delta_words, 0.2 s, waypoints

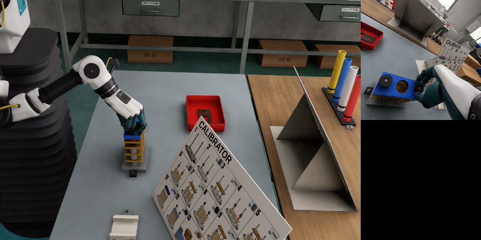R -129 719 949, 1 100 1, 95 -1 -32, 17, tips 14 30 124, 28 61 125, 6 64 125, -10 43 55, -22 42 50. Base. Camera 1683, 2 58 81, 100 -3 0

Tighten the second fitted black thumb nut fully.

R right 0 cw 3 close 15t510537482i492477489m499483492r499500500l500500500 B500500501
